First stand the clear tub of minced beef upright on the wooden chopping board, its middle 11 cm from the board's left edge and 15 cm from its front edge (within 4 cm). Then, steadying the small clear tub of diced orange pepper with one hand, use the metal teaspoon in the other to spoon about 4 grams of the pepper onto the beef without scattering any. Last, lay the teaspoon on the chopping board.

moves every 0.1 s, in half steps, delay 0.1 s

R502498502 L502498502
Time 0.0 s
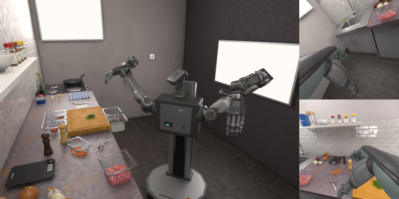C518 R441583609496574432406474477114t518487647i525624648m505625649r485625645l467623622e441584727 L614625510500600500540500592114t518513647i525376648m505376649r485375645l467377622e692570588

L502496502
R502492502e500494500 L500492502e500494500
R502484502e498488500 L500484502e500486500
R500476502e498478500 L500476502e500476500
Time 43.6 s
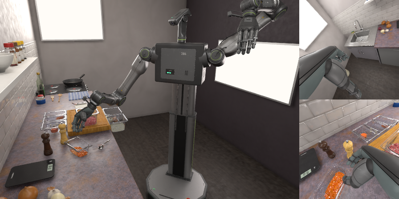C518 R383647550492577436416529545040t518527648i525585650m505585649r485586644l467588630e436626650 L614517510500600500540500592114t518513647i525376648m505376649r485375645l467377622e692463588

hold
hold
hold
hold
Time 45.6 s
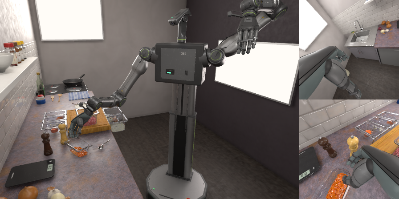C518 R377657543492577436416529546040t518527648i525585650m505585649r485586644l467588630e437626643 L614517510500600500540500592114t518513647i525376648m505376649r485375645l467377622e692463588

R495538483
R498534486
R499522492
hold
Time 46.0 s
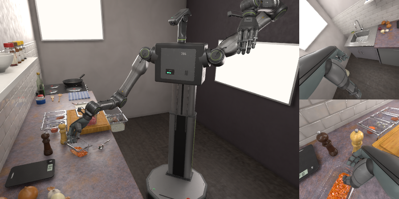C518 R376664540492577436416529546040t518527648i525585650m505585649r485586644l467588630e439627640 L614517510500600500540500592114t518513647i525376648m505376649r485375645l467377622e692463588

hold
Rt500501500i500496499m500498500r500499500l500499500
Rt500504500i500493499m500495500r500496500l500496500
hold
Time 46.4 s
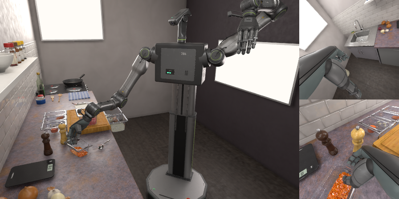C518 R376665540491577436416529546038t518527648i525582649m505584649r485585644l467588630e440627639 L614517510500600500540500592114t518513647i525376648m505376649r485375645l467377622e692463588

Rt500503500i500496500m500495500r500496500l500496500
Rt500503500i500496500m500495500r500496500l500495500
Rt500503500m500495500r500496500l500495500
Rt500503500i500496500m500495500r500496500l500494500
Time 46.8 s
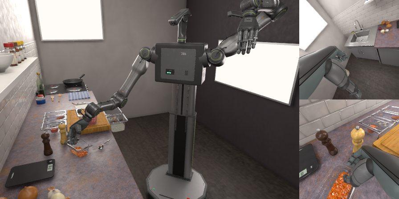C518 R376665540491577436416529546027t518531648i525576649m505577649r485580644l467582630e440627639 L614517510500600500540500592114t518513647i525376648m505376649r485375645l467377622e692463588

Rt500503500i500496500m500495500r500496500l500494500
Rt500503500i500496500m500495500r500496500l500494500
Rt500504500i500496500m500495500r500496500l500494500
Rt500504500i500496500m500495500r500496500l500494500
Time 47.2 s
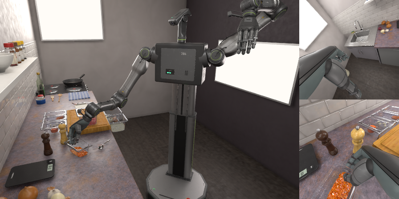C518 R376665540491577436416529546018t518535648i525571649m505570649r485575644l467574630e440627639 L614517510500600500540500592114t518513647i525376648m505376649r485375645l467377622e692463588

Rt500504500i500496500m500495500r500496500l501493500
Rt500504500i500495500m500495500r500496500l501493499
Rt500504500i500501500m500495500r500496500
Rt500504500m500496500r500496500
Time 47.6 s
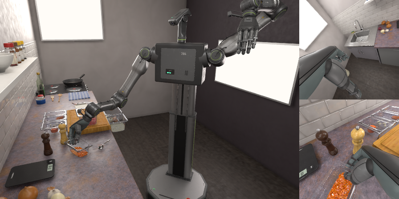C518 R376665540491577436416529546007t518540648i525566649m505564649r485570644l467565630e440627639 L614517510500600500540500592114t518513647i525376648m505376649r485375645l467377622e692463588

Rt499504500r500496500l500499500
Rt499504500m500499499r500496500
Rt500503499i500498499m500498499r500495500l500498500
Rt501509497i500495498m500496498r500494500
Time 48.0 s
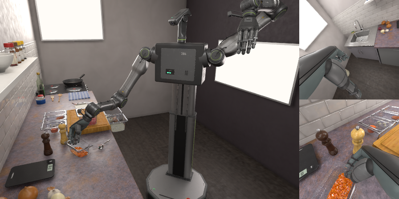C518 R376665540491577436416529546004t518543648i525569649m505562649r485564644l467563630e440627639 L614517510500600500540500592114t518513647i525376648m505376649r485375645l467377622e692463588

Rt502515494i500492497m501494497r500496500
Rt502517494i500492498m501493497
hold
Rt501509497i499496499m500494497
